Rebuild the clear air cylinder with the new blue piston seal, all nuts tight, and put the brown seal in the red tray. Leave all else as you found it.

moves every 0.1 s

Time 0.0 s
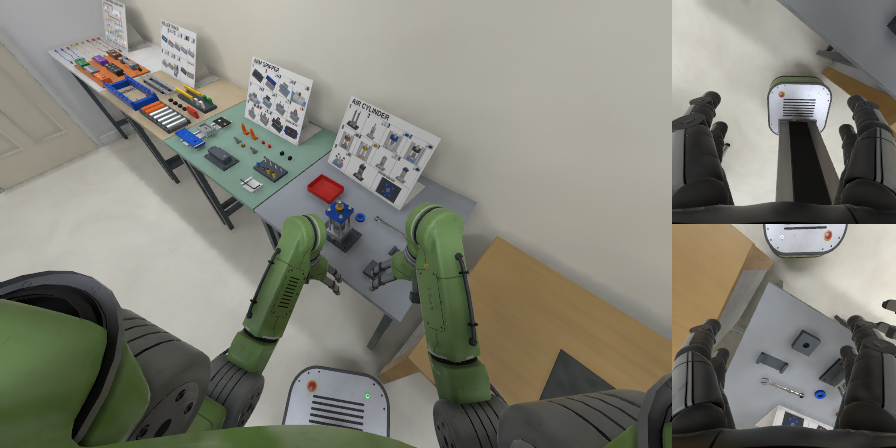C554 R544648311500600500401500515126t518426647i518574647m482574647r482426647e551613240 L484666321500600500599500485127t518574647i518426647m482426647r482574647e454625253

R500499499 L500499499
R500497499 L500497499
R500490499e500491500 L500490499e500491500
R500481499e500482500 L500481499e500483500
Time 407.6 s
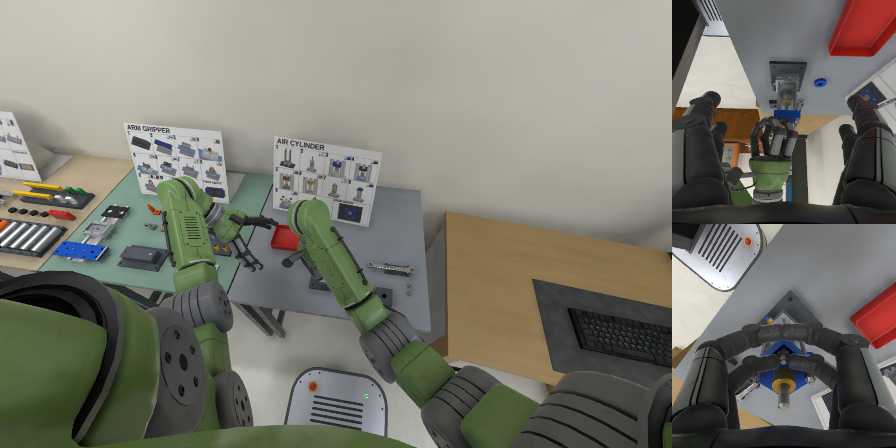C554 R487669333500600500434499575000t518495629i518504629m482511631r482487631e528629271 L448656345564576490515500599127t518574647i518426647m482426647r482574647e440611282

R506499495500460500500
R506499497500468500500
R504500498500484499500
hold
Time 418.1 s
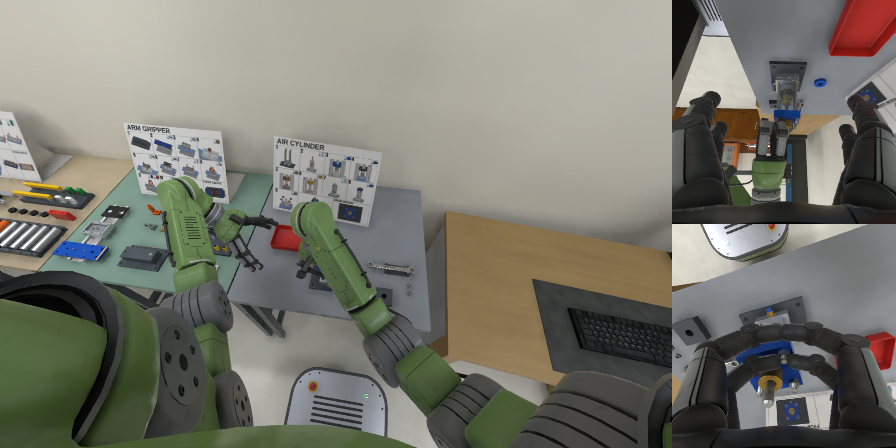C554 R488669331500600500408500540000t518493628i518504628m482512631r482488631e530629270 L447656345564576490515500599127t518574647i518426647m482426647r482574647e440611282

Rm500505499r500496499
Ri500508502m500505500r500495500
Rm500502501r500498501
hold
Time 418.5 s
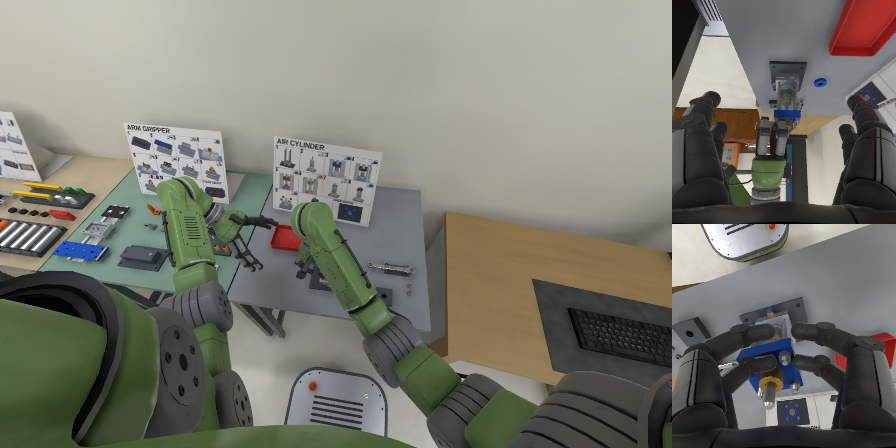C554 R488669331500600500408500540014t518484631i518515631m482516630r482484630e530629270 L447656345564576490515500599127t518574647i518426647m482426647r482574647e440611282

R499499501500510500500m500499500
R497499502500529500500
R496499503500543500500
R496499504500548500500
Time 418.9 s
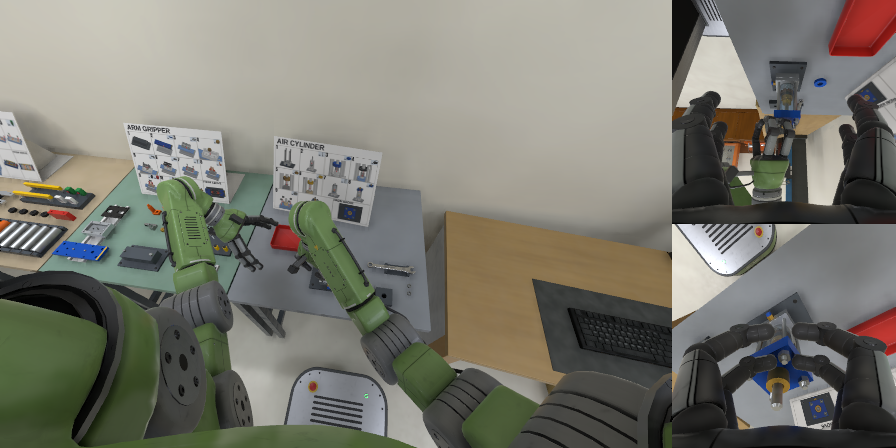C554 R487669332500600500422500563015t518484631i518515631m482516631r482484631e528629271 L447656345564576490515500599127t518574647i518426647m482426647r482574647e440611282

R496499505500549500500
R497499506501549500500
R499499504501538500500
R501499501500519500500
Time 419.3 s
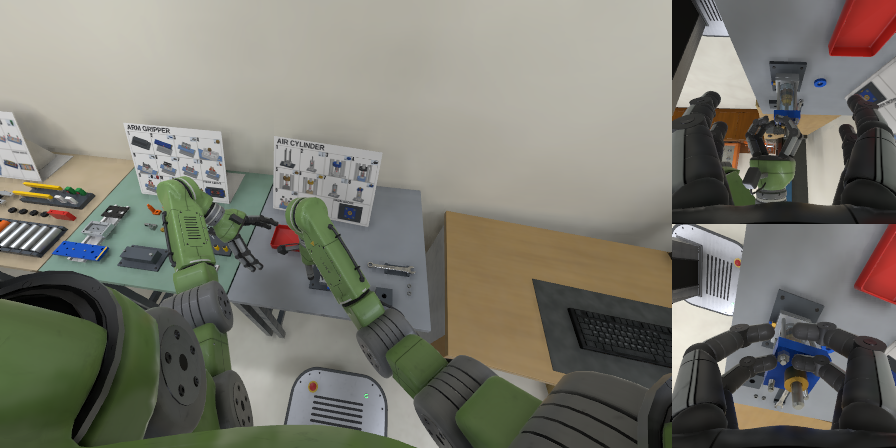C554 R486669335500600500479500598015t518484631i518515631m482515630r482484631e527630274 L447656345564576490515500599127t518574647i518426647m482426647r482574647e440611282

R501499499500505501500
hold
hold
hold
Rt500505500i500495500m500495500r500505500
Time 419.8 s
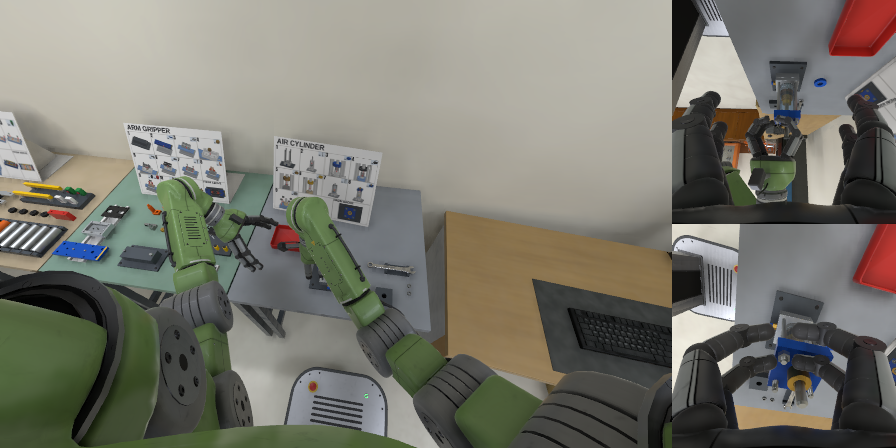C554 R486669335499600500489500599015t518484631i518515631m482515630r482484631e527630274 L447656345564576490515500599127t518574647i518426647m482426647r482574647e440611282

hold
Rt500505500i500495500m500495500r500505500
Rt500504500i500495500m500495500r500501500
Rt500503500i500495500m500499500
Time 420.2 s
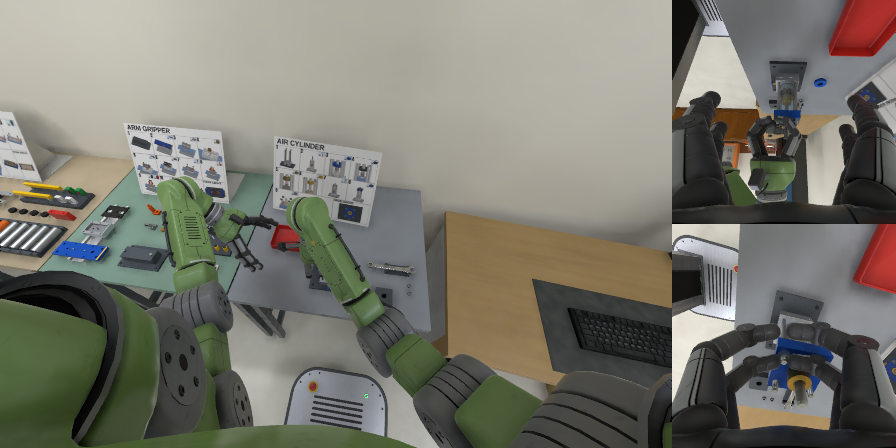C554 R486669335499600500489500599005t518490631i518510631m482511631r482488631e527630274 L447656345564576490515500599127t518574647i518426647m482426647r482574647e440611282

Rt500503500i500495500m500500499
Rt500504500i500496500m500500499
Rt500504500
Rt500502498i500495496m500494497r500506497
Rt500501497
Rt500503497i500493496m500492497r500508497
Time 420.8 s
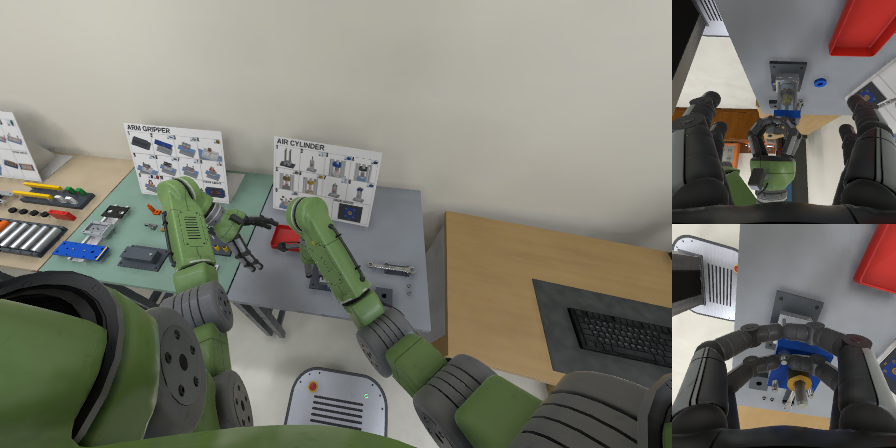C554 R486669335500600500488500599000t518493630i518506630m482511631r482488631e527630274 L447656345564576490515500599127t518574647i518426647m482426647r482574647e440611282

Ri500493497m500491496r500509496
R502499497500490500500t500504498i500493497m500490496r500510496
R503500494500472500500t500505498i500492496m500489495r500511495
R504500493500457500500t500505497i500491495m500488494r500511494
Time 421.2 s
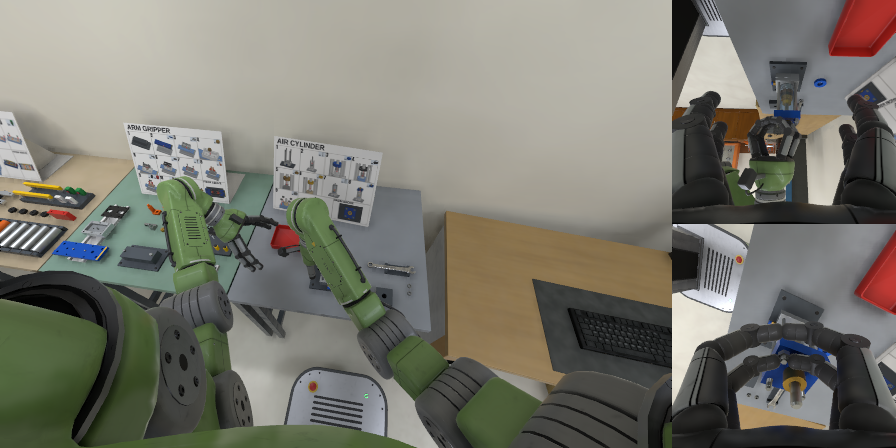C554 R486669334500600500464500593000t518493630i518505630m482511631r482488632e527630273 L448656345564576490515500599127t518574647i518426647m482426647r482574647e440611282

R505500493500452500500t500506496i500491494m500488493r500512493
R507500493500451500500i500490494m500487493r500513493
R508500494500451500500t500507496i500489493m500486492r500514492
R507500496500461500500t500507495m500485491r500514491
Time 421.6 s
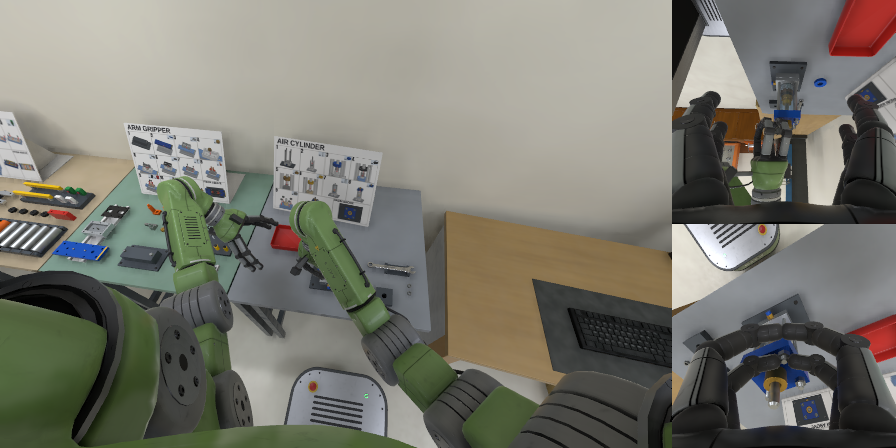C554 R488669332500600500417500556000t518493630i518505630m482511632r482488632e529629271 L448656345564576490515500599127t518574647i518426647m482426647r482574647e440611282

R505500498500480500500t500508495i500488492m500484491r500515491
Ri500487491m500484490r500516490
Rt500509494i500486490m500483489r500517489
Rm500482489
Rt500507494i500488491m500484490r500516490
Rt500501497i500497496m500492494r500508494
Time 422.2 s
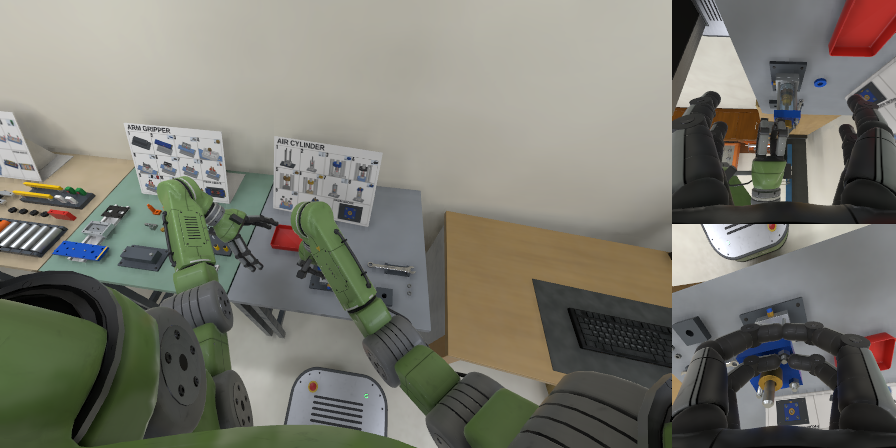C554 R489669331500600500408500540000t518493630i518504630m482511631r482488632e530629270 L448656345564576490515500599127t518574647i518426647m482426647r482574647e440611282

Rt500494500i500507500m500501498r500500498
Rt500491501i500511501m500504499r500496499
Rm500504500r500495500
Rt500496501
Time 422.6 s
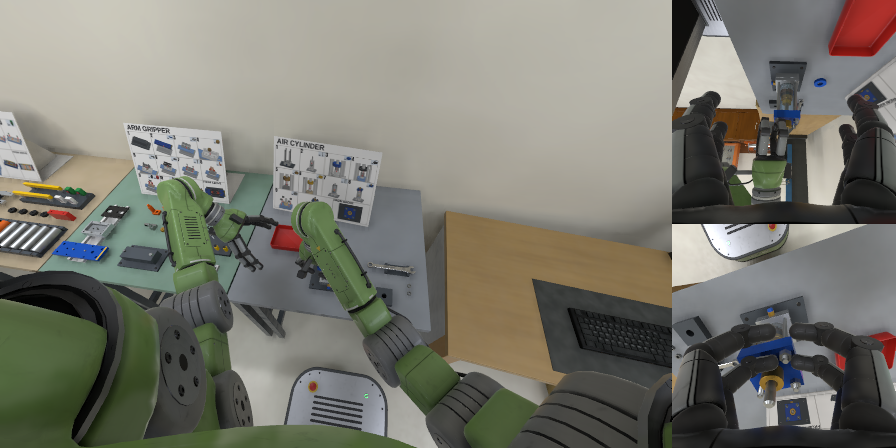C554 R489669331500600500408500540011t518486630i518513630m482514630r482486630e530629270 L448656345564576490515500599127t518574647i518426647m482426647r482574647e440611282

R500499499r500498500
hold
R499499499500510500500
R497499501500529500500r500501500
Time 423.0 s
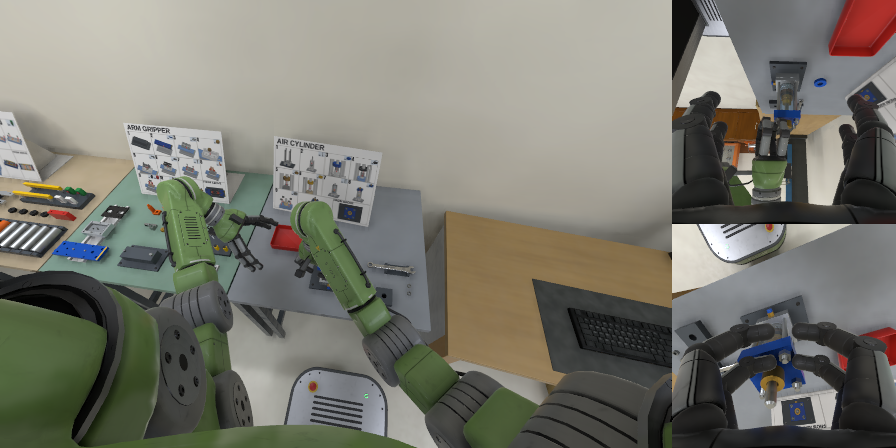C554 R488669332500600500413500549015t518484631i518515631m482516631r482484630e529629270 L447656345564576490515500599127t518574647i518426647m482426647r482574647e440611282

R496500503500543500500
R496499504500548500500
R496499505500548500500
R497499506501549500500
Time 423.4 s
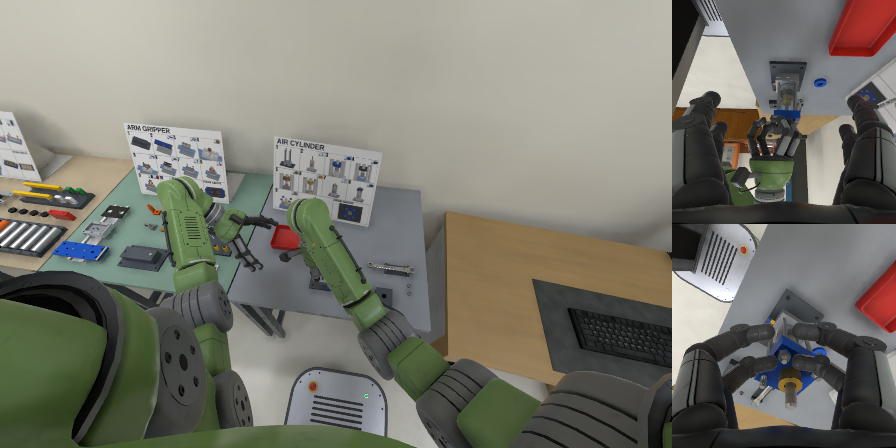C554 R486669334500600500463500593015t518484631i518515631m482516631r482485630e527630273 L447656345564576490515500599127t518574647i518426647m482426647r482574647e440611282

R499499505501538500500
R501499501500520500500
R501499499
hold
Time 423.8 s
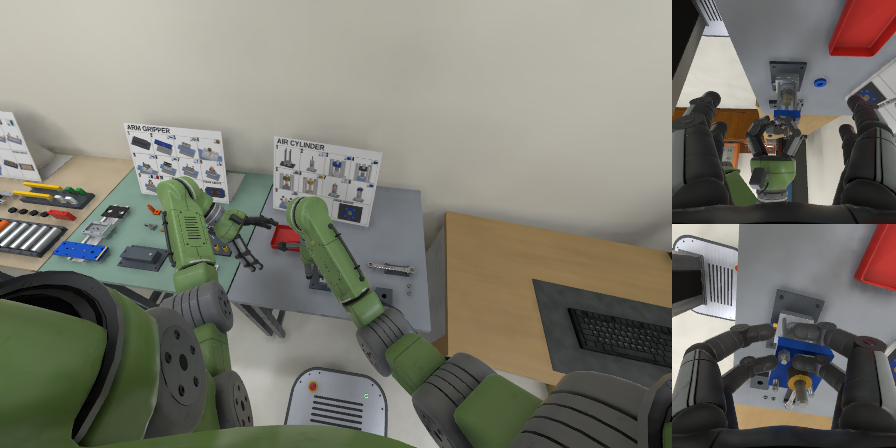C554 R486669335500600500489500599015t518484631i518515631m482516631r482485630e527630274 L447656345564576490515500599127t518574647i518426647m482426647r482574647e440611282

hold
Rt500505500i500495500m500495500r500505500
hold
Ri500495500m500495500r500505500
Rt500504500i500495500m500495500r500501500
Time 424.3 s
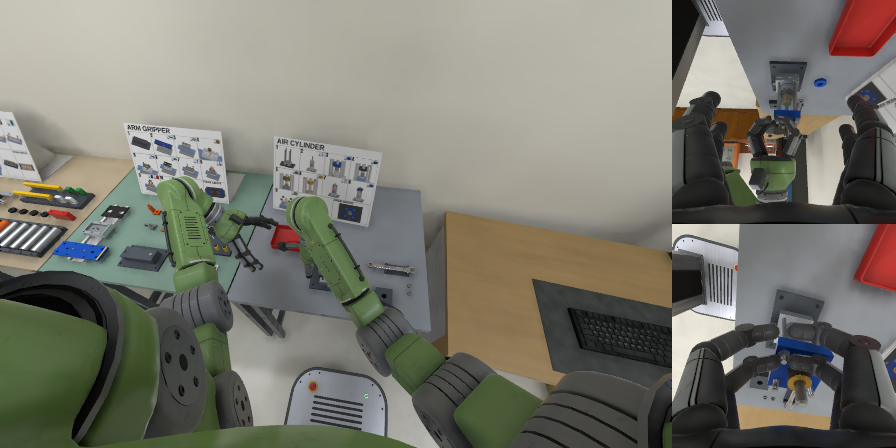C554 R486669335500600500489500599006t518489631i518511631m482512631r482488631e527630274 L447656345564576490515500599127t518574647i518426647m482426647r482574647e440611282

Ri500495500m500499500r500500499
Rt500504500i500495500
Rt500504500i500496500
Rt500502500i500499500
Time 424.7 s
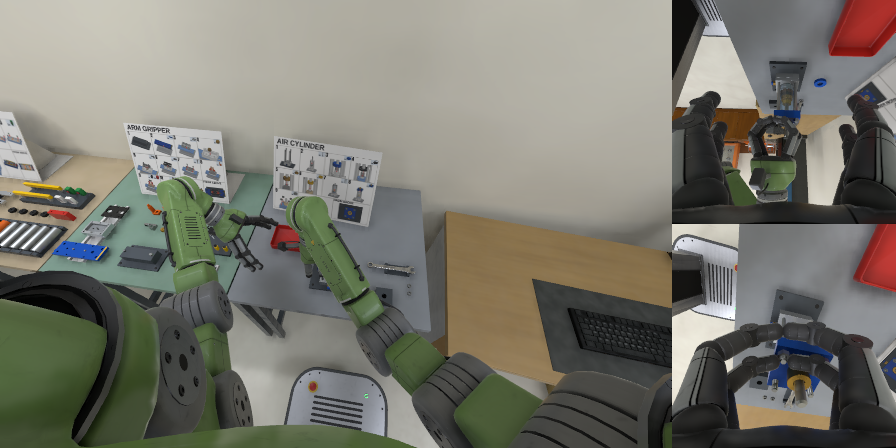C554 R486669335500600500489500599000t518493631i518507631m482511631r482487630e527630274 L447656345564576490515500599127t518574647i518426647m482426647r482574647e440611282

Rt500504496i500492494m500491495r500509495
Rt500510491i500481486m500481487r500519488
Rt500517485i500473476m500471477r500528478
Rt500518485i500472475m500469474r500530475
R501499497501489501500
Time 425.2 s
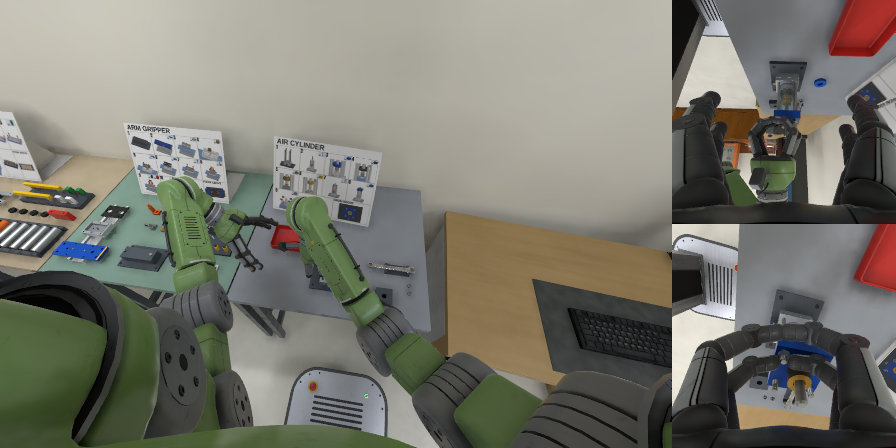C554 R486669335500600500489500599000t518494629i518504629m482511631r482487630e527630274 L447656345564576490515500599127t518574647i518426647m482426647r482574647e440611282

R502499494501471501500
R504499492500457500500
R505499492500452499500
R506499493500452500500
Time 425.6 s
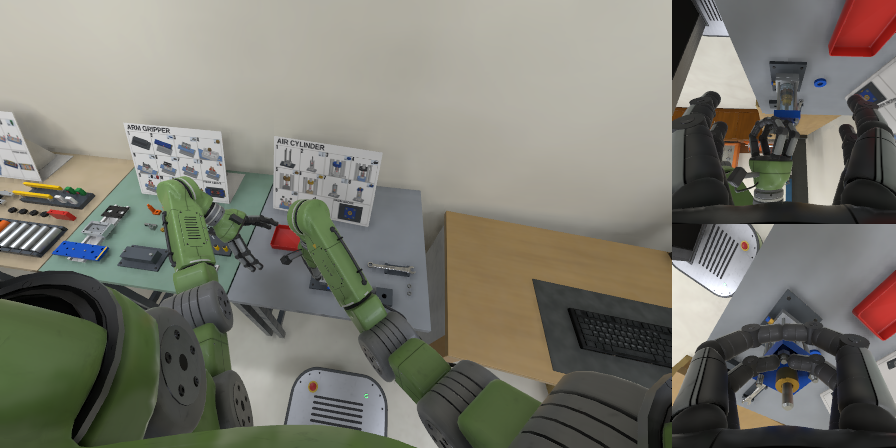C554 R487669333500600500441500580000t518494629i518504629m482511631r482487630e528630271 L448656345564576490515500599127t518574647i518426647m482426647r482574647e440611281

R507499493500452500500
R506500495500462500500
R504500497500480499500m500469473r500530475
hold
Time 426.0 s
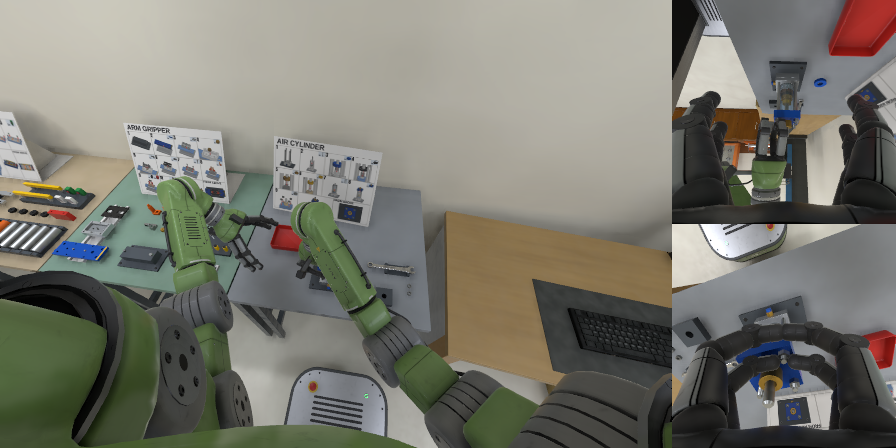C554 R488669331499600500409499541000t518494629i518504629m482511631r482488630e529630270 L448656345564576490515500599127t518574647i518426647m482426647r482574647e440611281

hold
hold
Rt500515487i500476479m500471476r500528477
Rt500506494i500488490m500483487r500517488
Rt500494500i500505499m500498497r500503497
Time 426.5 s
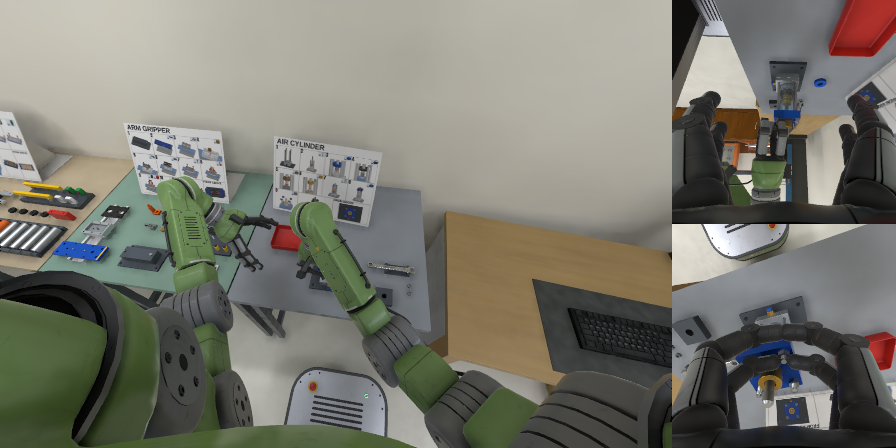C554 R488669331500600500408500540000t518494628i518504628m482511631r482488630e529629270 L448656345564576490515500599127t518574647i518426647m482426647r482574647e440611282

Rt500490502i500512502m500504500r500497500
Rm500505500r500496501
Rt500495502r500495501
Ri500503501r500498501
